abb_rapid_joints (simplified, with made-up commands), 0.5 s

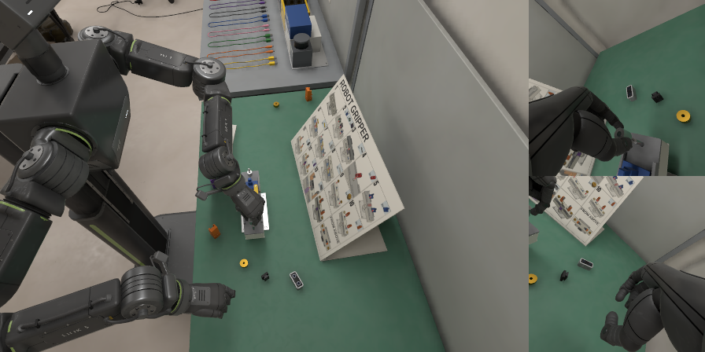R joints 106 115 -113 128 68 -51 19, 360 -440 202, 0 0 -100, 100 1 0, 9, tips 15 24 91, 15 54 91, 5 37 62, -8 34 56, -18 33 50. L joints 73 -7 -94 83 44 -62 55, 442 -225 148, 0 0 -100, -71 70 0, 5, tips 14 -27 104, 13 -51 105, 6 -37 56, -9 -35 50, -18 -34 46. Torso joints 800. Base. Camera 501 -599 912, -1 56 -83, 99 -8 -7
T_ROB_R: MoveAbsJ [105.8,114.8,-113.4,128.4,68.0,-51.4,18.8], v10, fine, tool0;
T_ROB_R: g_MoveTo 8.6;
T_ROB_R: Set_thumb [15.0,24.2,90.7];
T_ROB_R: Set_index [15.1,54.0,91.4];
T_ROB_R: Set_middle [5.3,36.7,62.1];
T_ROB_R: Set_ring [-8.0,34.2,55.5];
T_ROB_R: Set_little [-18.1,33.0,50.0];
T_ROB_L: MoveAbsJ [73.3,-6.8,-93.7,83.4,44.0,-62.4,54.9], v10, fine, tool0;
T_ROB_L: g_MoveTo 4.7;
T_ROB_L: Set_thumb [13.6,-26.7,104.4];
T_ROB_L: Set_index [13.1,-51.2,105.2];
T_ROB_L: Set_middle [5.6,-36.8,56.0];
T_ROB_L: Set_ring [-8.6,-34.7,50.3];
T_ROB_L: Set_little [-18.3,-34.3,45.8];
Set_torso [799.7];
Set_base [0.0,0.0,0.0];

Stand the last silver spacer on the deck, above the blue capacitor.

T_ROB_R: MoveAbsJ [105.9,114.9,-113.2,128.4,68.1,-51.6,18.7], v10, fine, tool0;
T_ROB_R: g_MoveTo 8.9;
T_ROB_R: Set_thumb [15.1,23.8,90.7];
T_ROB_R: Set_index [15.1,53.9,91.3];
T_ROB_R: Set_middle [5.3,36.4,62.0];
T_ROB_R: Set_ring [-8.0,34.2,55.6];
T_ROB_R: Set_little [-17.8,33.0,49.5];
T_ROB_L: MoveAbsJ [70.4,-6.9,-92.4,82.1,41.8,-62.5,53.1], v30, fine, tool0;
T_ROB_L: g_MoveTo 0.0;
T_ROB_L: Set_thumb [14.1,-31.5,103.3];
T_ROB_L: Set_index [13.7,-46.6,104.0];
T_ROB_L: Set_middle [5.6,-36.9,56.2];
T_ROB_L: Set_ring [-8.7,-34.7,50.3];
T_ROB_L: Set_little [-18.0,-34.4,45.9];
Set_torso [798.9];
Set_base [0.0,0.1,0.0];
